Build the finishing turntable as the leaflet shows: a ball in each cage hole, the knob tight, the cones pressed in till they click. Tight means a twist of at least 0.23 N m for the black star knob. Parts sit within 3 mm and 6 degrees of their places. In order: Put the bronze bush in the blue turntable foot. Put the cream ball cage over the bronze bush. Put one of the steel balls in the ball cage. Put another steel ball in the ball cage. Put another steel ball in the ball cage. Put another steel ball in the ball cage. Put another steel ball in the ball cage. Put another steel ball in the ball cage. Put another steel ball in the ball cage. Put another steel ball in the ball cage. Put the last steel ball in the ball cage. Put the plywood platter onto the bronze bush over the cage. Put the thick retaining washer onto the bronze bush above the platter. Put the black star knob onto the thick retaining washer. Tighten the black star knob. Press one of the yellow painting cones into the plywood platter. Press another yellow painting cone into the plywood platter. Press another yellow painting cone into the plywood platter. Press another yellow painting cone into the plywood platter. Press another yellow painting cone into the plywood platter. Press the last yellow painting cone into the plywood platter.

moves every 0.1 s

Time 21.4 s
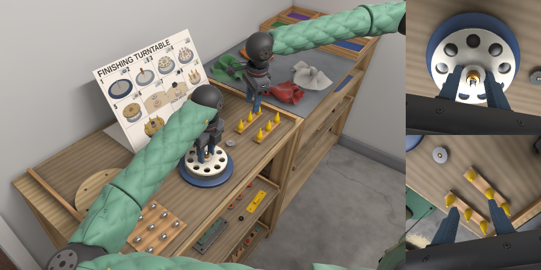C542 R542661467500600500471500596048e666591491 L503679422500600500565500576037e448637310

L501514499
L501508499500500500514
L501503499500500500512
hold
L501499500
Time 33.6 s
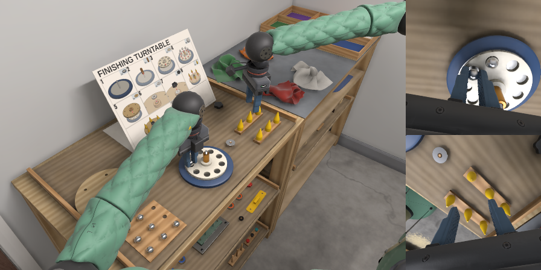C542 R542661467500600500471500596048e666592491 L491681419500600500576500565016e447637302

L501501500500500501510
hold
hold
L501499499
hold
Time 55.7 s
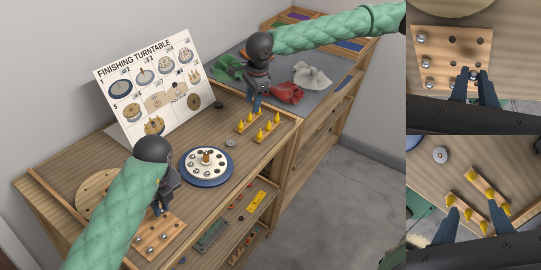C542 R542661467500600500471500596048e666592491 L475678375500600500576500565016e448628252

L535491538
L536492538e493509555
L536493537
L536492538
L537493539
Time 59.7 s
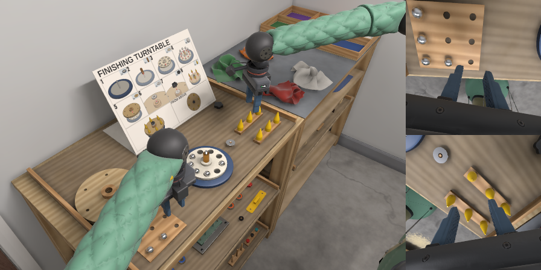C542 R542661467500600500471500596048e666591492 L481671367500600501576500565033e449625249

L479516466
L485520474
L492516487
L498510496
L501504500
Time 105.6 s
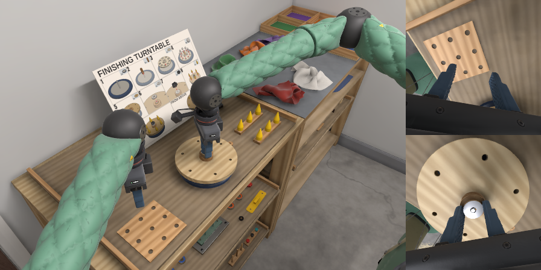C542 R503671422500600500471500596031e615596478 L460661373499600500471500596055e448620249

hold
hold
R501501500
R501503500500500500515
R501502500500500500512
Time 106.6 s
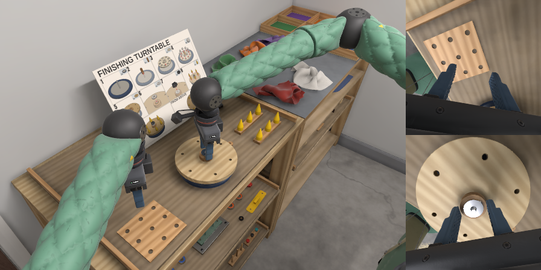C542 R503671422500600500471500596043e615596478 L460661373499600500471500596055e448620249

R503473511500499500500e503490500
R505467522500498500509e508487502
R507477536500498500500e514496506
R509492546500498500500e516505508
R510503551500497500500e518510509
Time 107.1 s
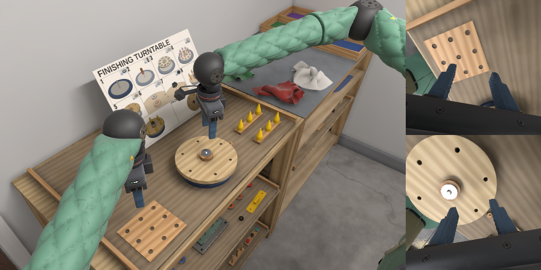C542 R505660437500600500468500595052e623591481 L460661373499600500471500596055e448620249

R509507552500497500500e516512508
R509510550500497500500e514513507
R509509550e512512506
R510509550500498500500e510512505
R510510552500497500500e511514505
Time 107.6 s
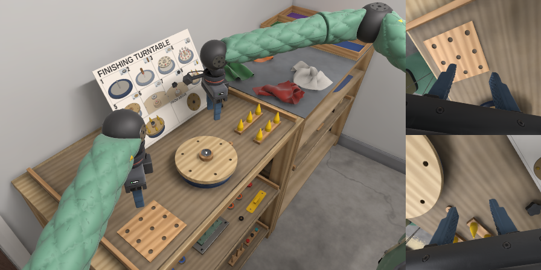C542 R510666465500600500464501593052e634595486 L460661373499600500471500596055e448620248

R510510551501497501500e507514504
R510510552501498501500e505513503
R509511549500498500500e501512501
R509512549500497500500
R508517542501497500500
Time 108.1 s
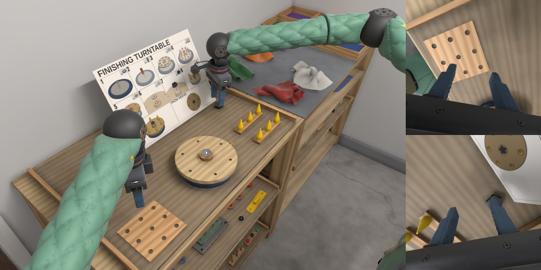C542 R514673493500600499459501591052e641601488 L460661373499600500471500596055e448620248

R507522534501498500500
R504518517
R502510505
R501504499
hold
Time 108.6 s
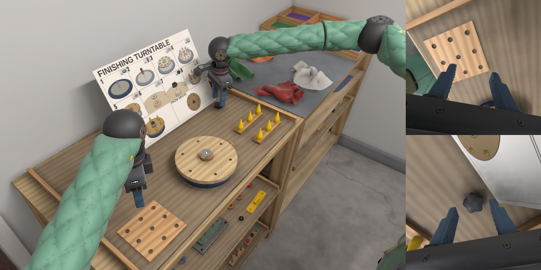C542 R516681502500600500457500590052e641606489 L460661373499600500471500596055e448620248

hold
hold
R501507500
R501515500
R502515500e491511498
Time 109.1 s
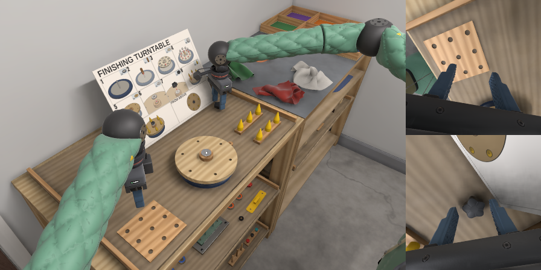C542 R516686502500600500457500590052e641608489 L460661373499600500471500596055e448620248

R502509500e491506497
R502503500 Le499503506
Re491509498
R500499500500500501460
R502502499500500500460
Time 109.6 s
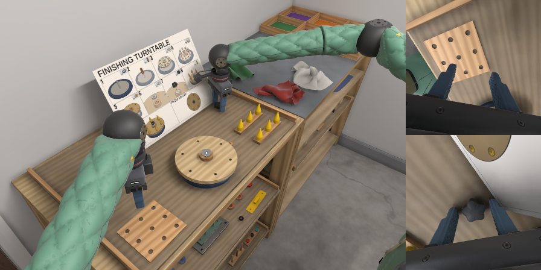C542 R516687502500600500457499590052e641609489 L460661373499600500471500596055e448620248

R501500500500500500460
R501498500500500500460
R502498500500500500490 L502498499
R502498499500500500490
R501496499500500500490
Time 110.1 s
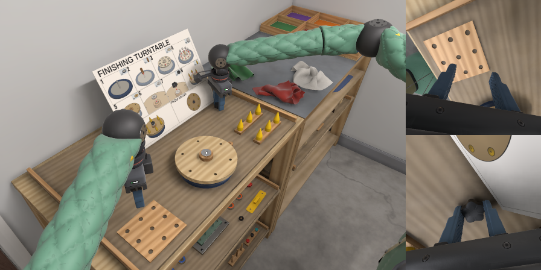C542 R516687502500600500457500590033e641609489 L460661373499600500471500596055e448620248

R501491500
R500483492500496500500
R498476478500490500500
R496474464500486500500e491491497
R494477455500484500500e488491496
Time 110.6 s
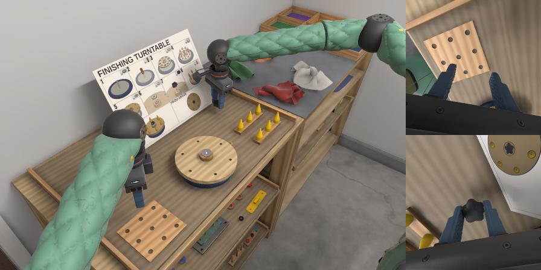C542 R514678491500600501444499583033e641604489 L460661373499600500471500596055e448620248

R493482451499484500500e485492495
R494486451499484500500
R494485452500484500500
R494486450500484500500
R493486450499483500500e479497493
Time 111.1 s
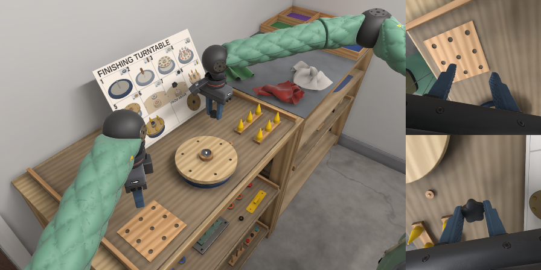C542 R510670464500600501421499562033e635600487 L460661373499600500471500596055e448620248

R493486450499483500500e477497492
R493486450500484500500e477495491 Le499499505
R494486450500484500500
R494486450499484500500
R494488450499484500500
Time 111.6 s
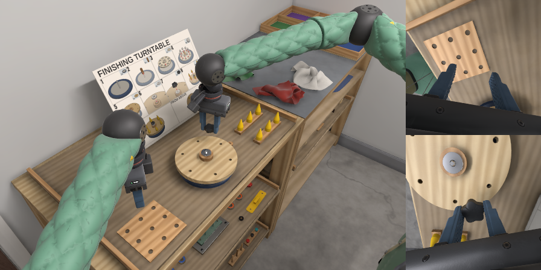C542 R505664437500600500406500534033e625595483 L460661373499600500471500596055e448619248

R494494453500484500500e472501488
R495502459500486500500e475503489
R497507470500489500500
R499508487
R501506498
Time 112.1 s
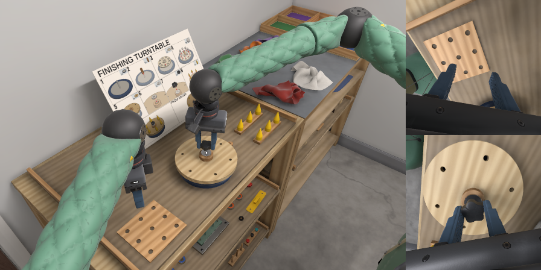C542 R503666422500600500401500516033e615596478 L460661373499600500471500596055e448619249

hold
hold
hold
hold
hold
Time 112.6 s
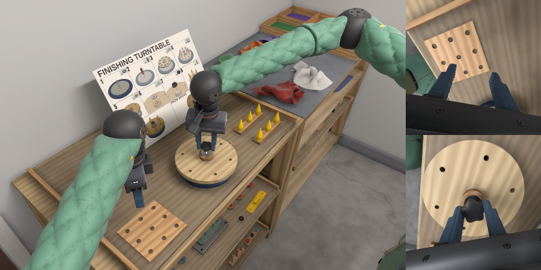C542 R503667422500600500401500517033e615596479 L460661373499600500471500596055e448619248

R502501500
R502503500
R501505500
R501505500
hold
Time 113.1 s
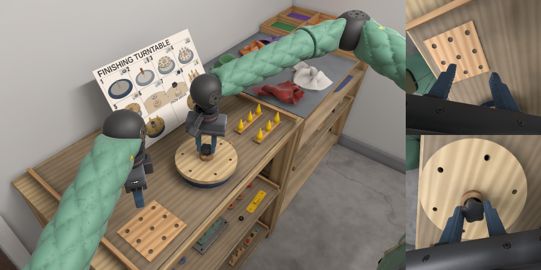C542 R503669422500600500401500517033e615598479 L460661373499600500471500596055e448619248

R502500499
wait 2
R501500499500523500500e496501498
R501500499500546500500
R501500499500554500500e496500498
R501500499500555501500
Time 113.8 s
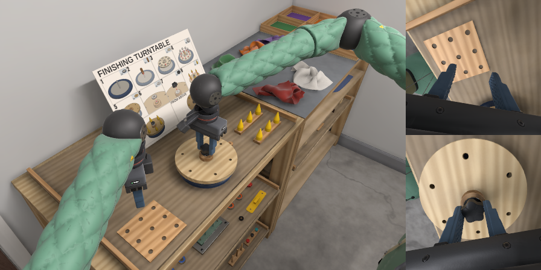C542 R503669422500600500423500564033e615596478 L460661373499600500471500596055e448620248

R502500500500556500500e496499498
R502500500500554500500
R501500499500556500500e494499497
R501500499500556501500
R501500499500555501500e495497497
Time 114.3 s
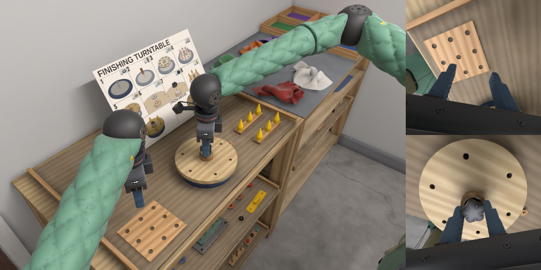C542 R503669422500600500517500598033e615594478 L460661373499600500471500596055e448619248

R502500500500555500500
R502500500500555500500e495498497
R501500500500556500500
R501500499500556500500e493497496
R501500499500554500500
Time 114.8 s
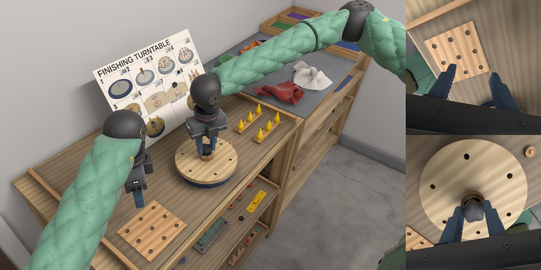C542 R503669422500600500594500534033e615589477 L460661373499600500471500596055e448619248

R502500500500554500500e494495496
R502500500500555500500
R502500500500555500500e493494495
R502500500500551500500
R502500499500532500500
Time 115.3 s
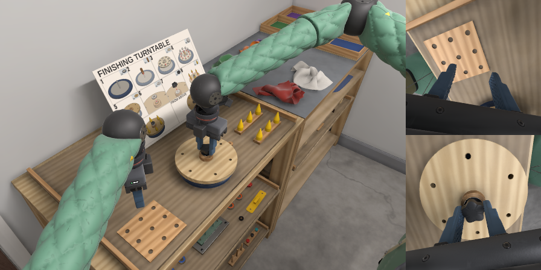C542 R503669422500600500579500439033e614584476 L460661373499600500471500596055e448620249

hold
hold
R502500500500500500500
hold
R502500500500500500514
R502499499
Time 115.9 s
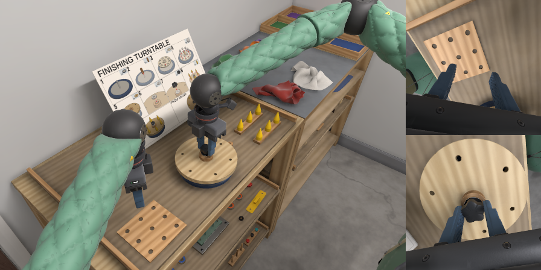C542 R503669422500600500572500431041e614584476 L460661373499600500471500596055e448620248

R502499499500496500500
R501498500500477500500
R501498500500457500500e495511500
R501498500500449500500
R501498500500446500500
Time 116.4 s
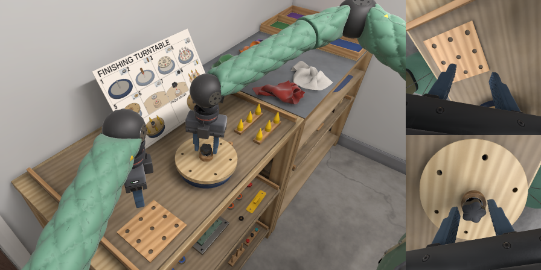C542 R503669422500600500599500488047e614587476 L460661373499600500471500596055e448619248

R502499500500447500500e495514500
R502499499500447500500
R501498499500447500500e495510499
R501498500500447500500
R501498500500448500500e496511500
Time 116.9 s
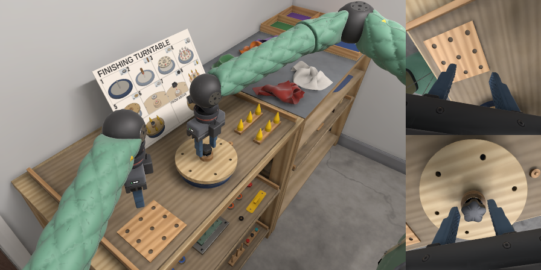C542 R503669422500600500571500571047e615591477 L460661373499600500471500596055e448620248

R502499500500447500500
R502499500500446500500e497510500
R502499500500446500500
R501498500500447500500e495511499
R501498499500447500500
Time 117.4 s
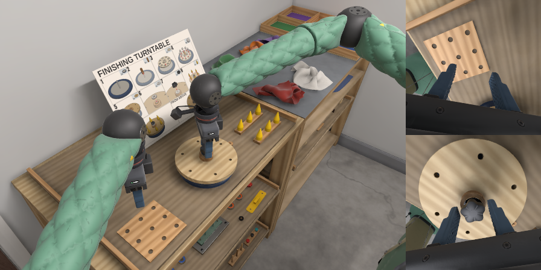C542 R503669422500600500468500595047e615595478 L460661373499600500471500596055e448619248

R501499499500447501500e496508499
R502499500500447501500
R502498500500447500500
R502499500500447500500e494509498
R501499500500447500500
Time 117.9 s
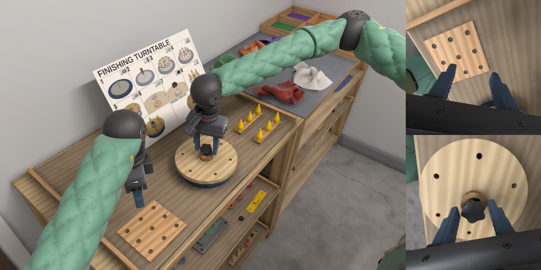C542 R503669422500600500403500524047e615598479 L460661373499600500471500596055e448620248

R501498500500448500500e494509498
R501498499500446500500
R501498500500446501500e497506499
R502499500500446501500
R502498500500446500500
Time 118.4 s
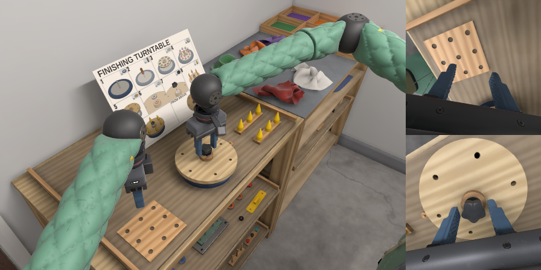C542 R503669422500600500429500430047e616600479 L460661373499600500471500596055e448620248

R502499499500447500500e495506498
R501499499500447500500
R501498500500447500500
R502499500500450500500e497506499
R502499500500470501500
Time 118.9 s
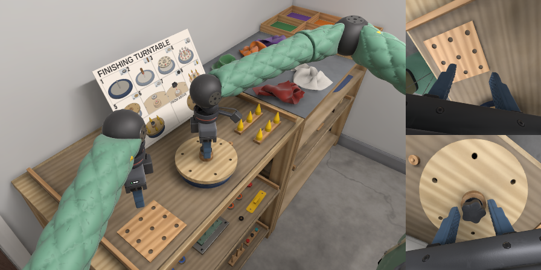C542 R503670422500600500515500401047e615602479 L460661373499600500471500596055e448620248

hold
R501498500500499500500
R501498500500500500460
R501498499500500500460
R502499500500500500462
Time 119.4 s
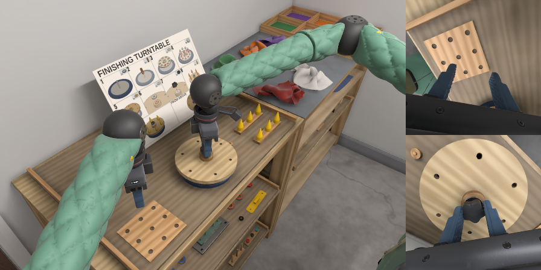C542 R503669422500600500518500402033e615602479 L460661373499600500471500596055e448620248

hold
R502499499500504500500
R502499499500522500500
R502499499500543500500e495503498
R502499499500552500500
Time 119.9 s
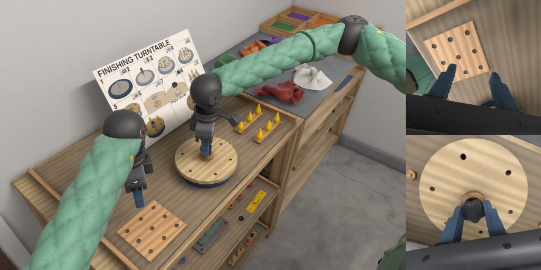C542 R503669422500600500476500403033e615602479 L460661373499600500471500596055e448619248

R501499499500554500500e494500497
R501499499500554500500
R502499500500555500500e496500498
R502499500500554500500
R502499500500554500500e494500497
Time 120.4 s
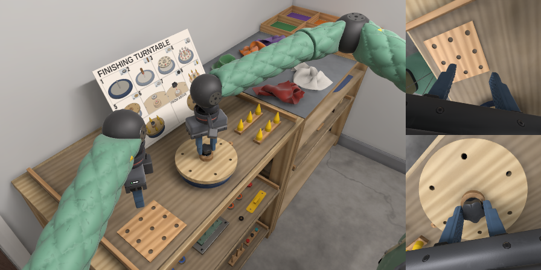C542 R503669422500600500405500470033e615600479 L460661373499600500471500596055e448619248

R501499499500553500500
R501499499500553500500e494499497
R501499499500554500500
R502499500500554500500e495497497
R502499500500554500500
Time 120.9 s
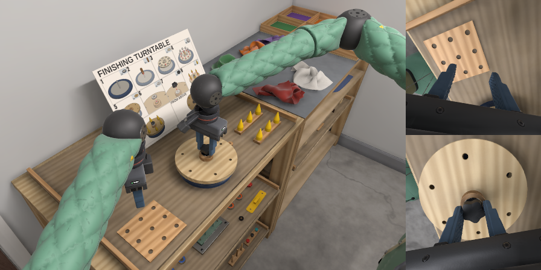C542 R503670422500600500423500564033e615597479 L460661373499600500471500596055e448619248

R502499500500553500500
R502499500500554500500e494499497
R501499499500554500500
R501499499500554500500e495496497
R501499499500553500500
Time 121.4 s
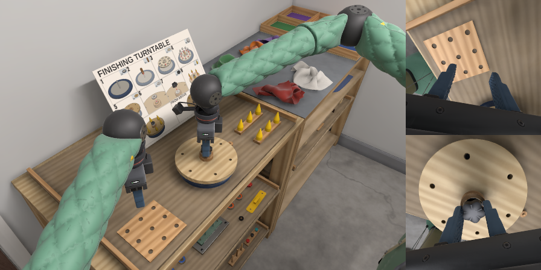C542 R503670422500600500514500599033e615594478 L460661373499600500472500596055e448620248

R502499500500553500500
R502499500500554500500e495497497
R502499500500553500500
R502499499500553500500
R502499499500553500500e495497497
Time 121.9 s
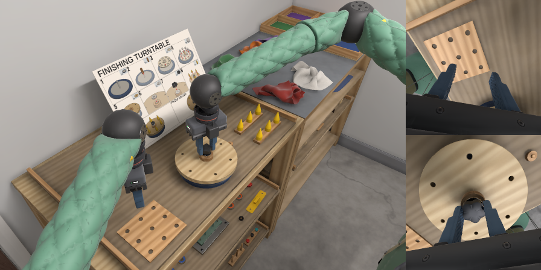C542 R503670422500600500592500540033e615591477 L460661373499600500471500596055e448620248

R501499499500554500500
R502499499500553500500e494495496
R502499499500553500500
R502499500500553500500e494496496
R502499499500551500500
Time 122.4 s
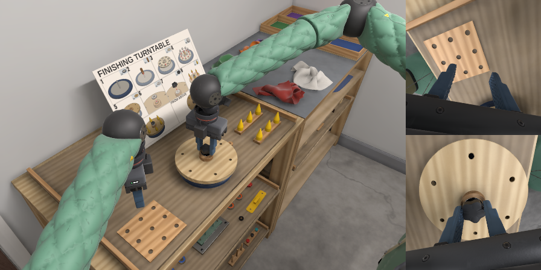C542 R503670422500600500583500444033e614586476 L460661373499600500471500596055e448620248

R502499499500531500500
hold
hold
R502498499500500500500
hold
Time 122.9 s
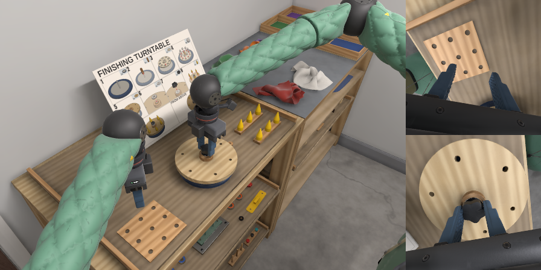C542 R503670422500600500571500429033e614585476 L460661373499600500471500596055e448620248

hold
R502498499500499500514
hold
hold
R501499500
R501499501500496500500
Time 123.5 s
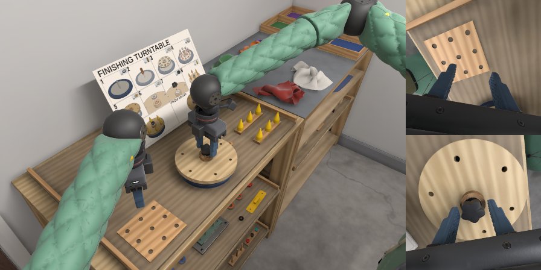C542 R503670422500600500571500430047e614585476 L460661373499600500471500596055e448619248

R501499500500478500500e495508499
R501498500500458500500
R501498500500449500500e496514501
R502498500500447500500
R502498499500446500500e495513500
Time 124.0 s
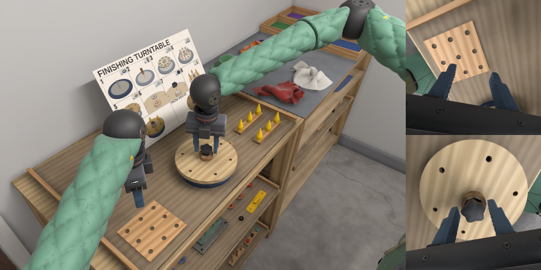C542 R503669422500600500600500496047e614588477 L460661373499600500471500596055e448619248

R502500499500447500500e496512500
R501499500500447500500
R501498500500447500500e496512500
R501498500500447500500
R501499500500447500500e495510499
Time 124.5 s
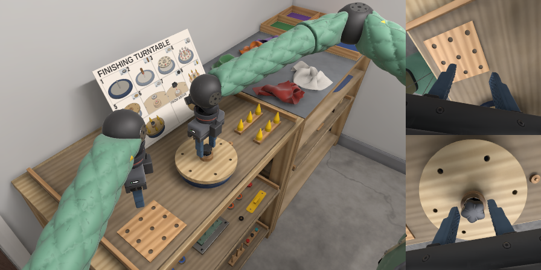C542 R503670422500600500556500583047e615593478 L460661373499600500471500596055e448619248

R502499500500447500500
R501498499500446500500e496508499
R501499499500447500500
R501498500500446500500
R502498500500447500500e495511499
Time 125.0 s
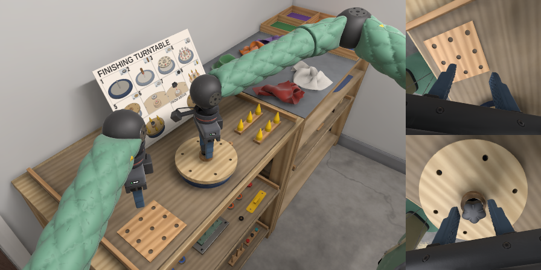C542 R503670422500600500460500592047e615596478 L460661373499600500471500596055e448620248

R502499500500448500500e496507499
R502498500500446500500
R501499500500447500500e496509499
R501499500500448500500
R501499499500446500500e496509499
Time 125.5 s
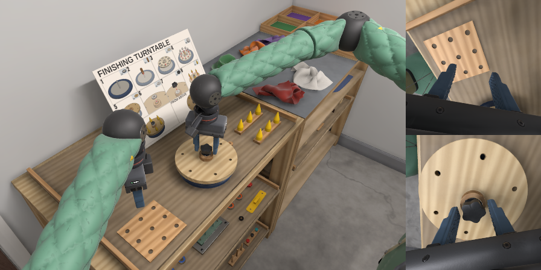C542 R503670422500600500401500515047e615599479 L460661373499600500471500596055e448619248

R502499500500447501500
R502498500500446501500e495507498
R502498500500447500500
R501498499500447500500e495506498
R501499499500447500500
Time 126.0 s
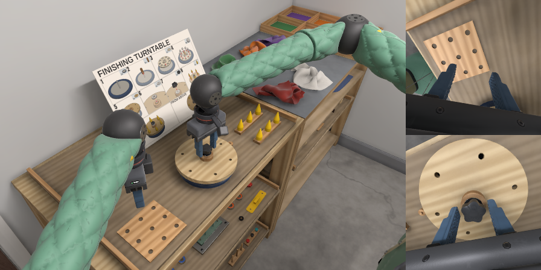C542 R503670422500600500434500425047e615601479 L460661373499600500471500596055e448619248

R501498500500446500500e495507498
R502498500500446500500
R502498500500451500500e495507498
R502499500500469500500
hold
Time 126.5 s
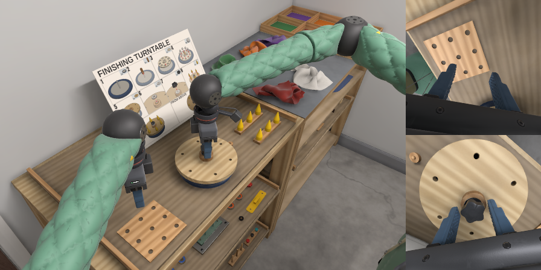C542 R503670422501600500515500401047e615602479 L460661373499600500471500596055e448619248

hold
R501499500500500501460
R501499500500500501460
R501498499500500500460
hold
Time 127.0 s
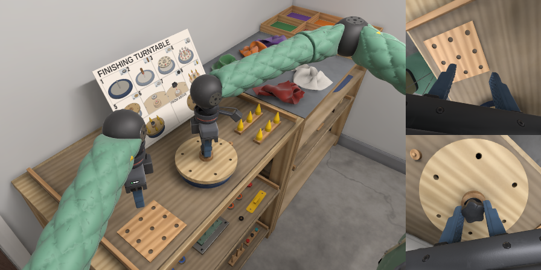C542 R503670422500600500517500401033e615603479 L460661373499600500471500596055e448619248

R501498499500504500500
R501498499500523500500e496500498
R501498499500542500500
R501498500500551500500e496500498
R501498500500554500500
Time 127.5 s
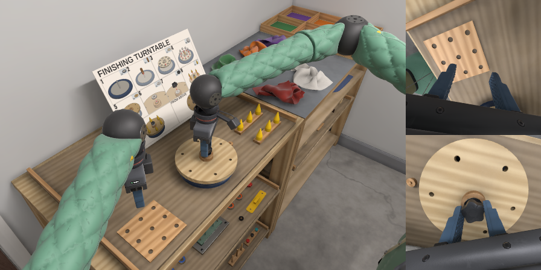C542 R503670422500600500464500407033e615601479 L460661373499600500471500596055e448620248

R501498500500553500500e496500498
R501498500500553501500
R501498500500553500500e496499498
R501498500500554500500
R501498500500553501500
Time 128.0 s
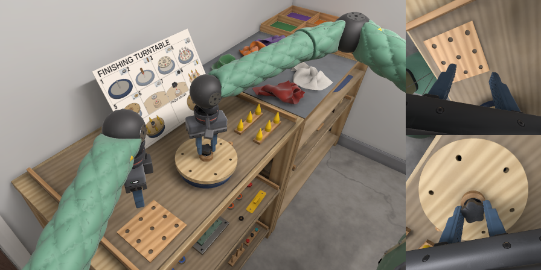C542 R503670422500600500402500480033e615599479 L460661373499600500471500596055e448619248

R501498500500554501500e496500498
R501498500500552500500
R501498500500554500500e494499497
R502498500501554501500
R502498500501553500500e495497497
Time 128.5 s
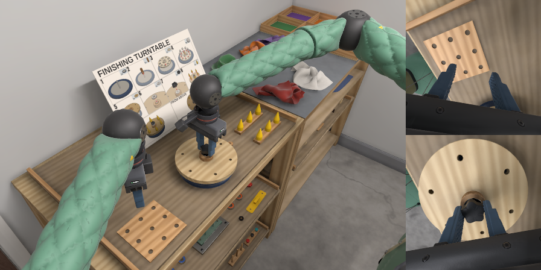C542 R503670422500600500431500573033e615597479 L460661373499600500471500596055e448619248

R502498500500553500500
R502498500500553500500e495497497
R502498500500553500500
R502498500501553500500
R502498500500553500500e493497496
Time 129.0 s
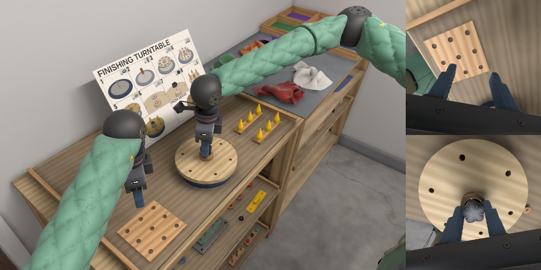C542 R503670422500600500524500597033e615595478 L460661373499600500471500596055e448620248

R502498499500553500500
R502498499501553499500e493496496
R502498499500554500500
R502498499500553500500e493497496
R502498499500553499500
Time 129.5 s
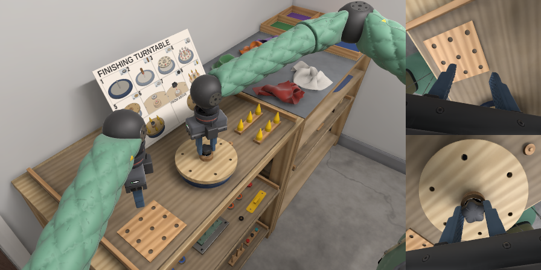C542 R503670422500600500595500531033e615590477 L460661373499600500471500596055e448619248

R502498499500553500500e494495496
R502498499500553500500
R502498499500554500500e492496495
R502498499500550500500
R501498499500530500500
